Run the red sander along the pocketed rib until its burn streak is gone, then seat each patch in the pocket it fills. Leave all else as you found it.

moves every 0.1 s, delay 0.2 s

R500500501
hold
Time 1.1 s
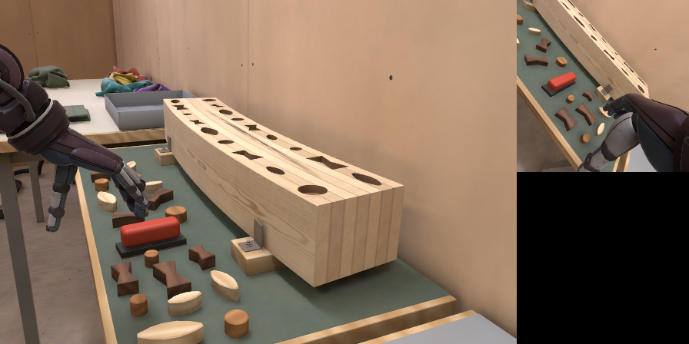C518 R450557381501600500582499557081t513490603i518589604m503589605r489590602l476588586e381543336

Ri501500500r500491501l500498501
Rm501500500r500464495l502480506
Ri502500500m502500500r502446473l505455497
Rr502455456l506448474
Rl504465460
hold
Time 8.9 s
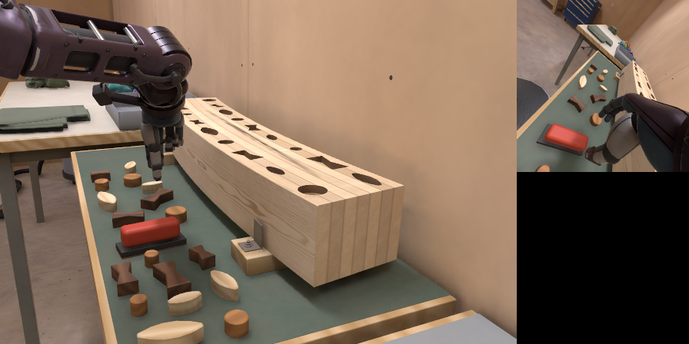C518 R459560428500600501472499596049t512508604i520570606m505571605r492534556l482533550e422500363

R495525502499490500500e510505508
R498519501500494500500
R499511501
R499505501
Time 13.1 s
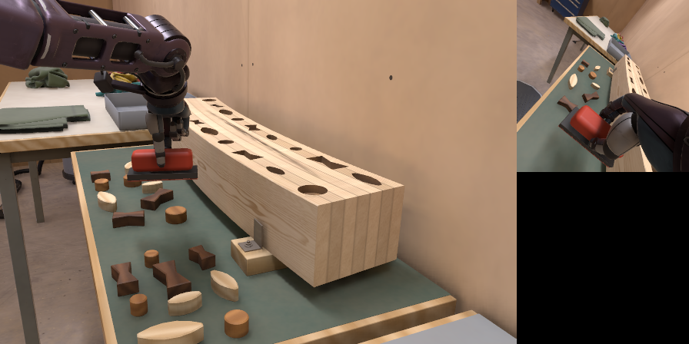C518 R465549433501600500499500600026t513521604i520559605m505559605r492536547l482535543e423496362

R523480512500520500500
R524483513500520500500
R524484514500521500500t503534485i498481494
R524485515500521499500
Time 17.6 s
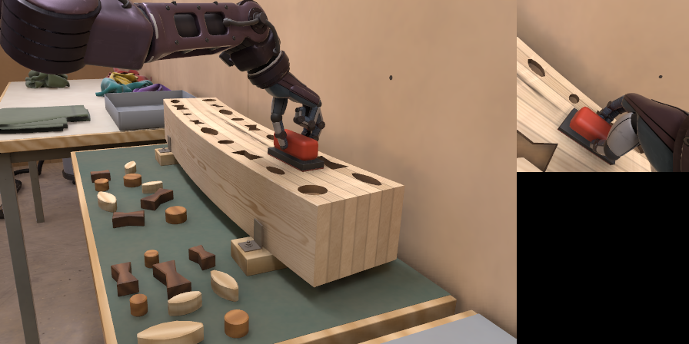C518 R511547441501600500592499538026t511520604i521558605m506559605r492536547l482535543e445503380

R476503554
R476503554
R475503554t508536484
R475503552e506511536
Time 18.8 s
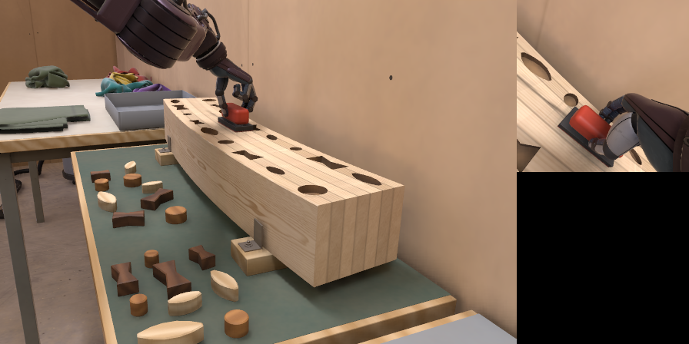C518 R486547503501600500592499538026t513520604i521558605m505559604r492536547l482535543e466501427

R476504553e496487555
R475504554e488491555
R475504553t505536484m499483493e484489555
R475504551e482484554
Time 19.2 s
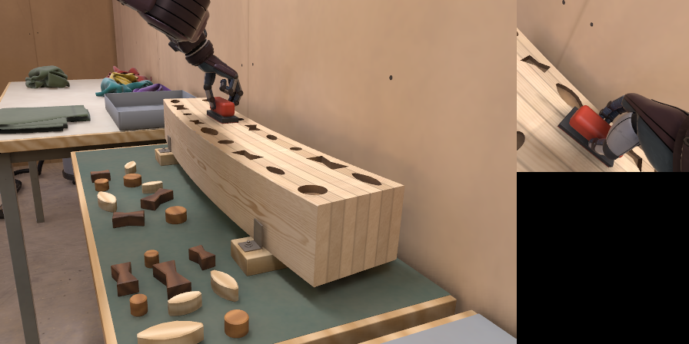C518 R478547524501600500592499538026t514520604i521558605m505559604r492536547l482535543e465495449

R476504550e478481553
R478504547e472487548
R481504541e469495539
R484504531e472499529
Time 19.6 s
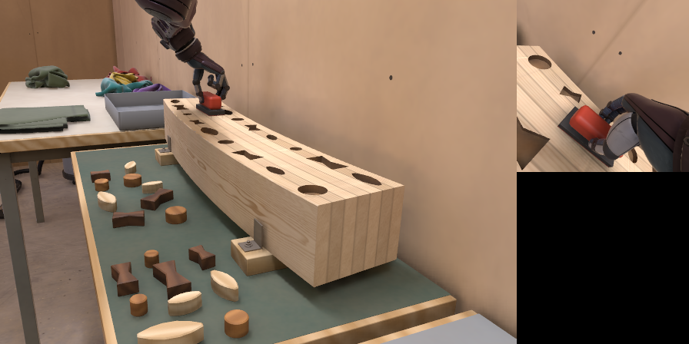C518 R468547547501600500592499538026t513520604i521558605m505559604r492536547l482535543e457488471

R490504517
R495504506
hold
R498504500
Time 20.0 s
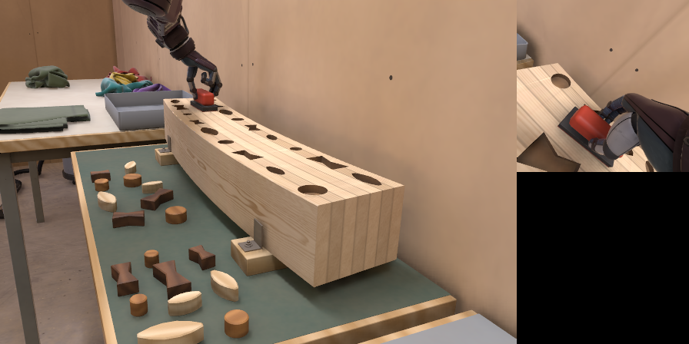C518 R466547553501600500592499539026t513520604i521558605m505558604r492536547l482535543e450487479

R499504498
R502504489
R507504476
R514504463t503536483e531499468
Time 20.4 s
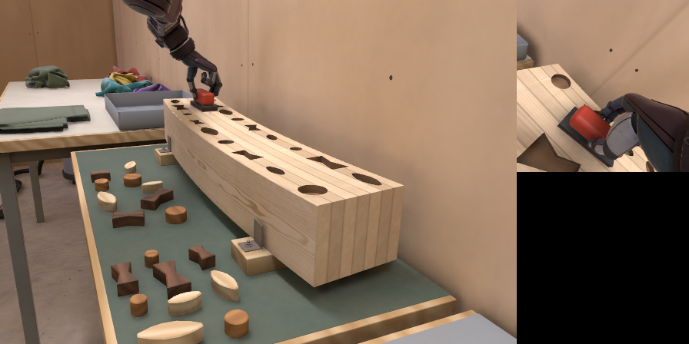C518 R466547552501600500592499539026t514520604i521558605m505558604r492536547l482535543e451487477

R518503455e536488464
R520503450e536478463
R521503448e533478460
R521503447t502535484m499484493e528485455
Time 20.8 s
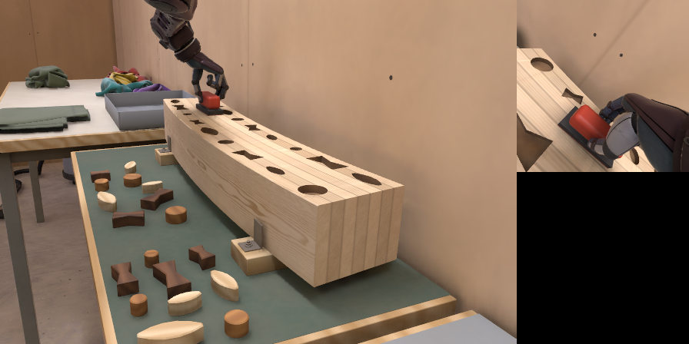C518 R473547535501600501592499539026t514520604i521558605m505558604r492536547l482535543e465483463

R520503446e523492452
R520503446e518495450
R521503445e515494449
R521503446e511493450
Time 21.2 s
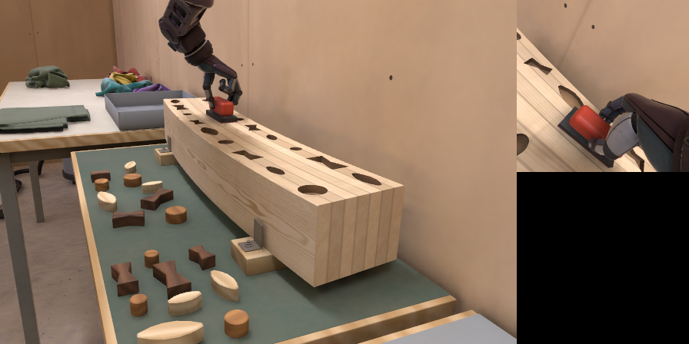C518 R483547511501600501592499539026t513520604i521558605m505558604r492536547l482535543e474478444

R521503447e507493451
R521503447e503495448
R520502447
R521502446
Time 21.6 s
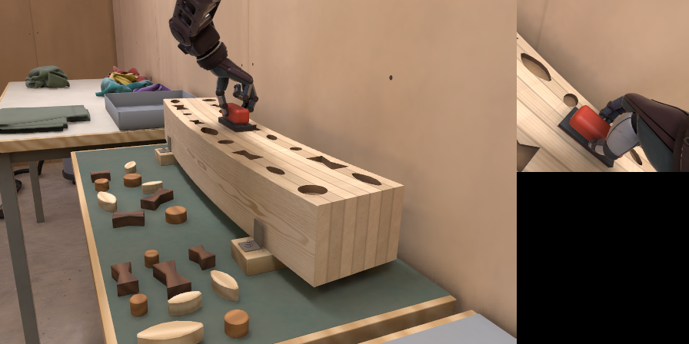C518 R491547492501600501592499539026t513520604i521558605m505558604r492536547l482535543e477475423

R522502445
R522503446
R522505448
R521505450
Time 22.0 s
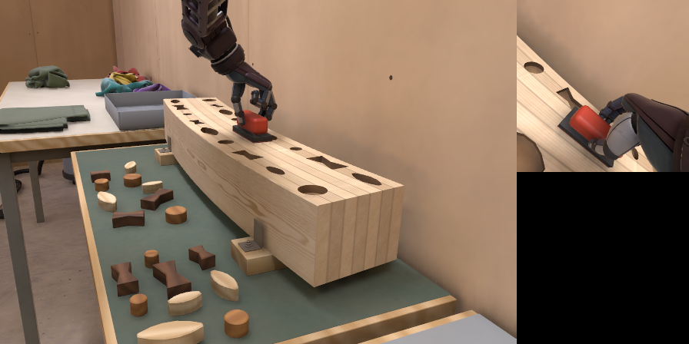C518 R499547471501600500592499539026t513520604i521558605m505558604r492536547l482535543e475471402

R519505454
R516505460
R512504470
R506499482
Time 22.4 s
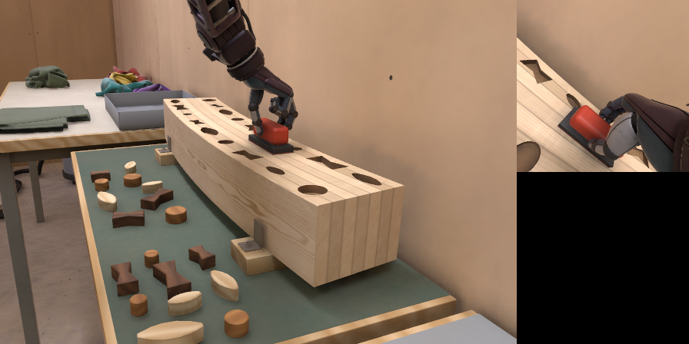C518 R507547452501600501592499539026t513520604i521558605m505558604r492536547l482535543e470467389

R500492492t502536483
R493485496
R485482496500498500500
R479484493500492500500
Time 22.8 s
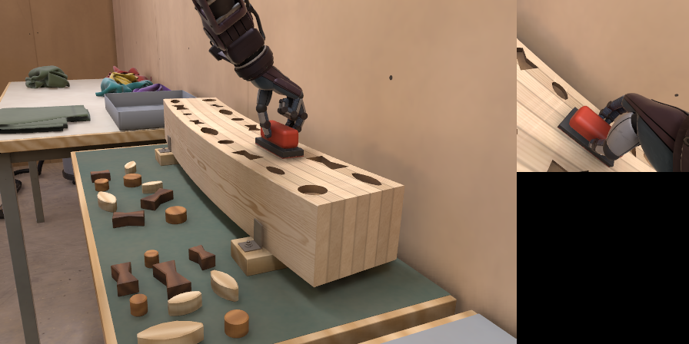C518 R508544447500600500592500539026t511520604i521558605m505559604r492536547l482535543e467465384

R475487491500486500500t506537483i497480493m500482493
R473490489500483500500
R471492488500481500500
R470495489500481500500
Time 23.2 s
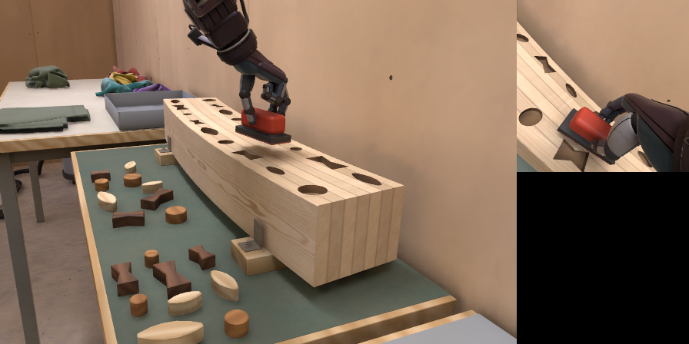C518 R499538444501600500584499554026t510521604i521558605m506560605r492536547l482535543e462461376

R469498489500481500500t507536484
R468501489500481501500e484493483
R469504489500481501500t507535485i497481493m499483493e486495485
R470506490500482500500
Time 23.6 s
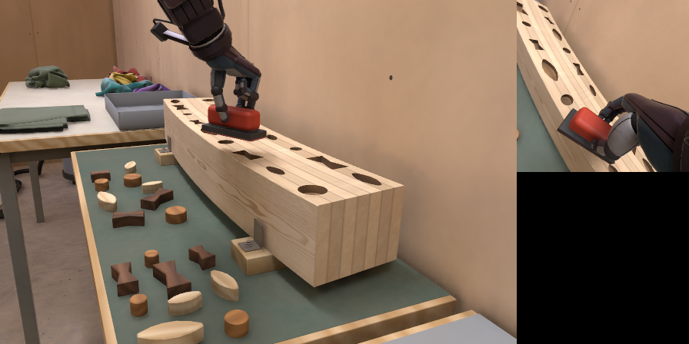C518 R485538439501600500564499577026t511520604i521558605m506559605r492536547l482535543e455457368

R470509490500482500500
R471512491500481501500
R473514492500481501500
R475517492500481500500
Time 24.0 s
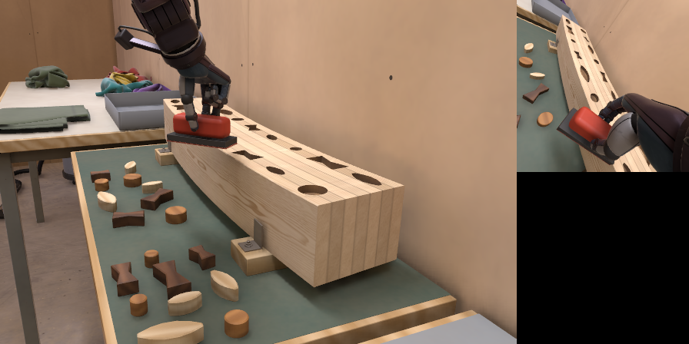C518 R475541435501600501544499590026t511520604i521558605m506559605r492536547l482535543e451455365

R477521491500481500500
R480523492499482500500t507534485
R481525493499482500500
R484526495500482500500
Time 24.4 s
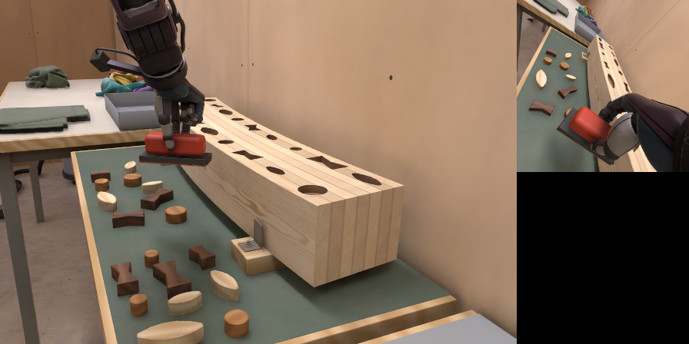C518 R466549432501600501518499598026t511520604i521558605m506559605r492536547l482535543e453455367

R486527495500482500500t506535484
R488528495500482500500
R488528496500482501500
R490529497499482501500
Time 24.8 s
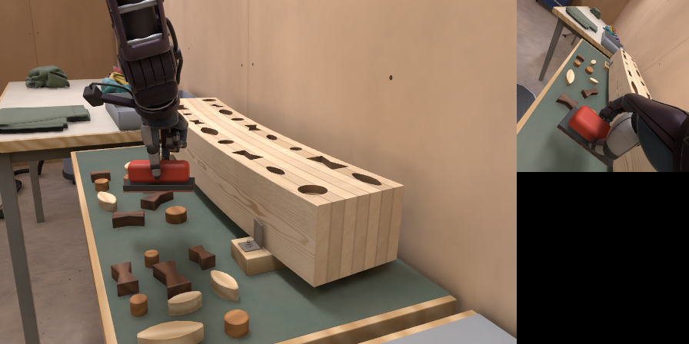C518 R460560430501600501492499600026t513520604i520558605m506559605r492536547l482535543e459460372

R492531498499482500500e504527510
R495530499499483500500e502528509
R496528498499484500500
R499524500499487499500
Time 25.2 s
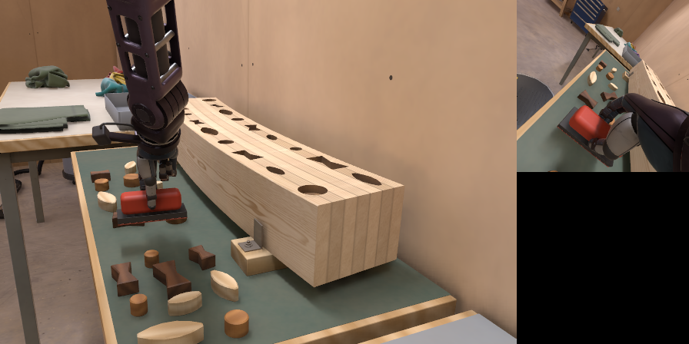C518 R457573429500600501468499595026t514520604i520558605m506559605r492536547l482535543e461471377

R499521501500490499500
R499516501500494500500
R499511501
R499507500
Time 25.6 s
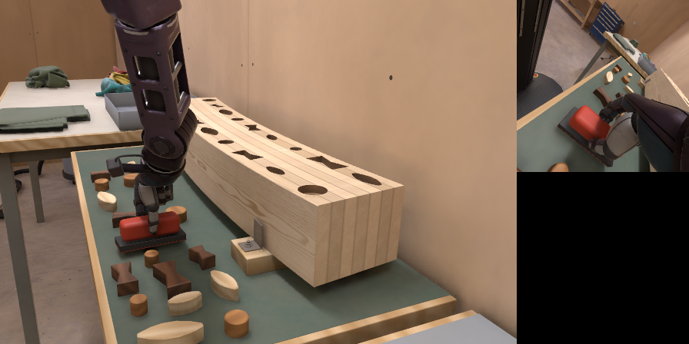C518 R457582429500600501454499589026t514520604i520558605m506559605r492536547l482535543e461480380

hold
R499503500t504536483
hold
hold
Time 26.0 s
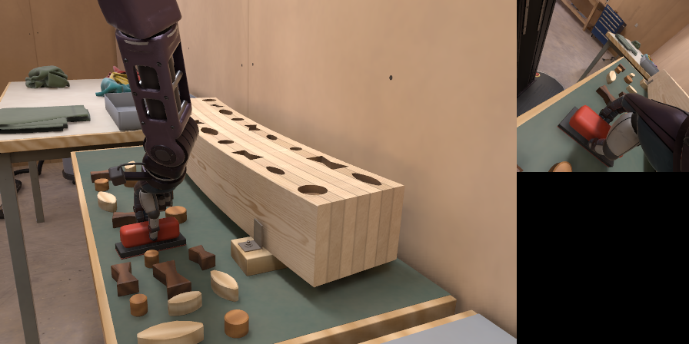C518 R456584429500600501453499589026t513520604i520558605m506558604r492536547l482535543e461481381

Rt503526491i498487496m499489496
R499501501t501506499i499497499m500497499
R499497501t500498500i500501500m500501500
R499492501t500497500i500503500m500503500
R500484504500501500500t500493499i500507500m500507500r500500501l500500501
R500480507500504500500t500481499i500521500m500521500r500500503l500498502
R501483509500509500500t500480500r500499503l501497503
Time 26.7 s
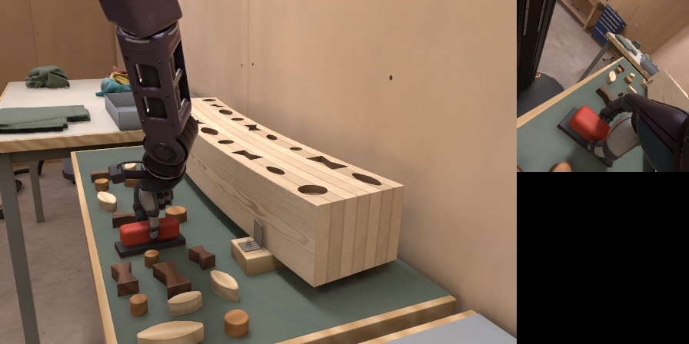C518 R456580429500600501454499589033t513516604i520562605m506562604r492536547l482535543e461478380

R501488511500515500500t500486500i500513500m499513500r500498505l500499503
R501492513500518500500t500495500m499504500r500500503l500500502
R502494514500519500500t499500500r500500503l500500502
R503495515500519500500r500500503
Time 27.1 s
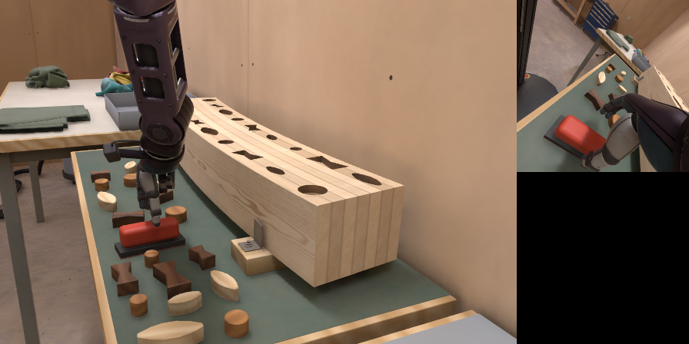C518 R457575432500600501468499595070t513498604i520580605m506580605r492534551l482533546e461474379

R502496515500519500500r500500502
R502497515500519500500l500500501
R503498515500519500500r500500501l500500501
R503499516500519500500l500500501
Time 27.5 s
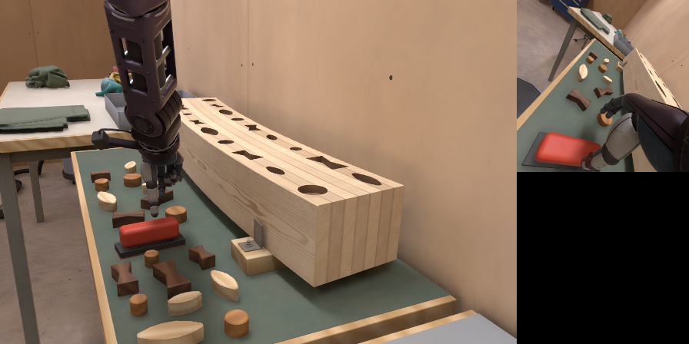C518 R458574437500600501495499600069t512498604i520580605m505580605r492534554l482533548e460476377

R503500516500519499500l501500502
R503501515500519499500
R502502514500519500500
R502503514500519500500
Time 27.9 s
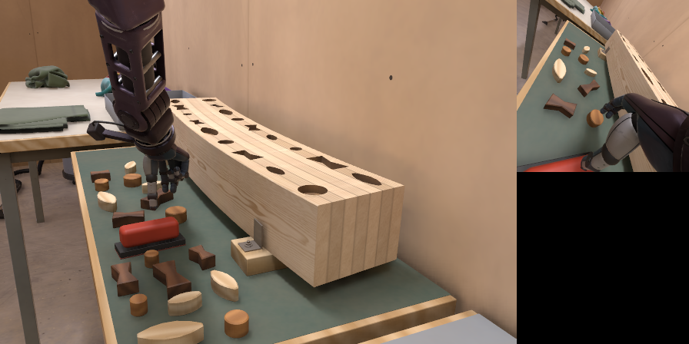C518 R460573443501600500523500597069t512498604i520580605m505580605r492534555l482533549e459480378

R502503513500519500500
R501504513500519500500
R501505513500519499500
R502505513500519499500
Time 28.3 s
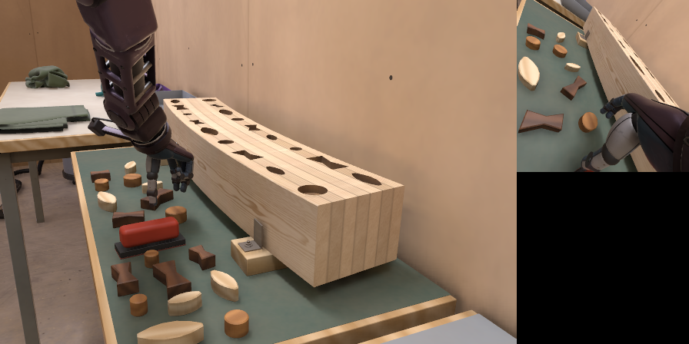C518 R461575448500600500549500587069t512498604i520580605m505580605r492534555l483533550e457487379

R502505513500518500500e496519510
R502506511500516500500e496517511
R501507510499514499500
R500508507499510499500
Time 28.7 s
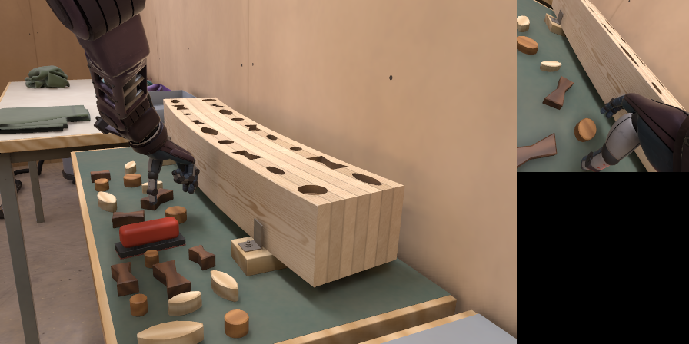C518 R461577453500600500570500571069t512498604i520580605m505580605r492534555l483533550e455495383

R500508505500505500500
R501506503500502500500
R500503502
hold
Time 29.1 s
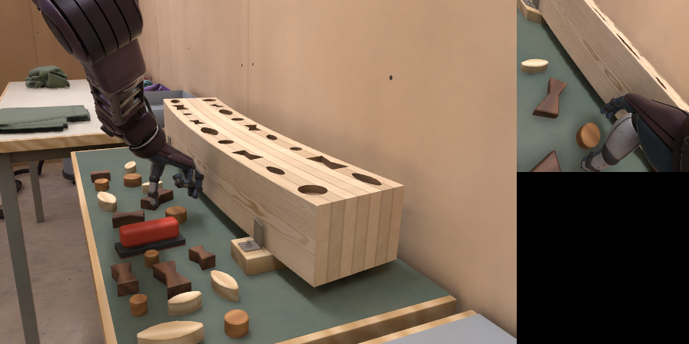C518 R462580455500600500578500562069t512498604i520580605m505580605r492534555l483533550e453500386

hold
hold
R499510500500501500500t500513500i500488500m500488500
R498518500
R498516500t500512500i500489500m500488500
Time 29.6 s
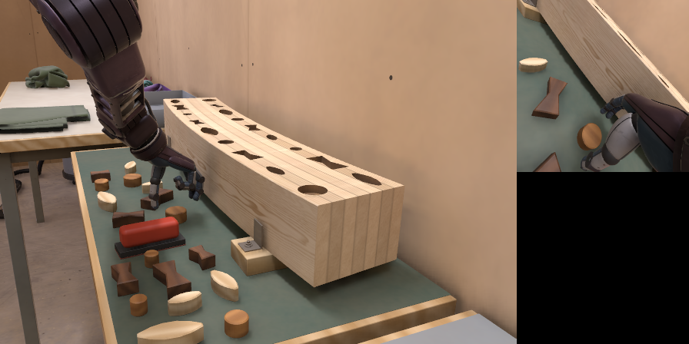C518 R462581455501600500579500562069t512498604i520580605m505580605r492534555l483533550e452501386

R500508500i500494500m500493500
R500503501t500505500i500497500m500497500l500500499
Rt500503500i500495500m500496500l499500500
Rt500504500m500496500
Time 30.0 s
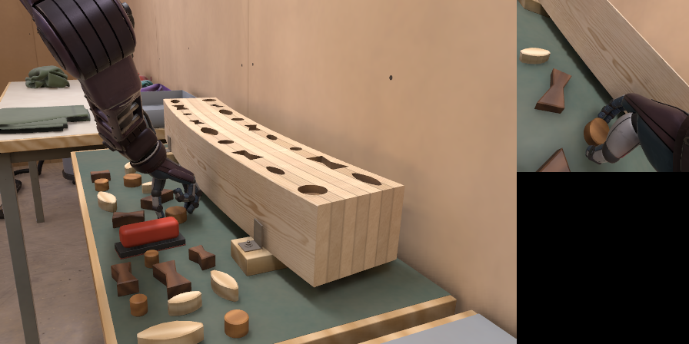C518 R462587455501600500579500561042t512511604i520567606m505566605r492534555l483533550e451504387

R499499501t500501500i500498500m500499500l500500501
R499494501t501509499i499495499m500496499r500500499l501500499
R499488501t501516497i499492498m500493498r500500497l501500498
R499479501t501518496i499491498m500492498
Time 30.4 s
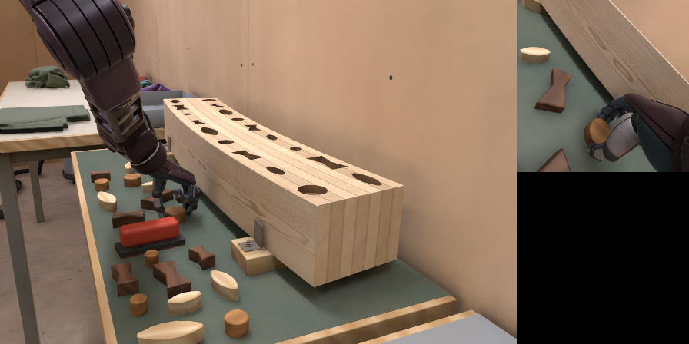C518 R461587455501600500579500561037t512514604i520563606m505564605r492534555l482533550e451504387

R500474500t501518496i499490498m500491498l501500498
R499481500r499500498l501500498
R499493501t501516497r499500498
Rt501515497i499492499m500493498r500500498l500500498
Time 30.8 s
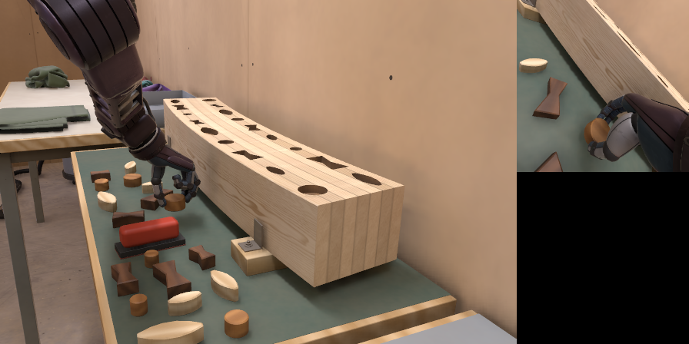C518 R462578455501600500579500561033t512516604i520562605m505562605r492534552l483533548e453499385

Rt501513498i499494499m500494499r500500498l500500498
R500498500t501509498i499496499m500496499r500500498
R500486500t501507499m500497499r500500498l500500498
R501473499t501505499i500497499m500497499r500501499l500501499
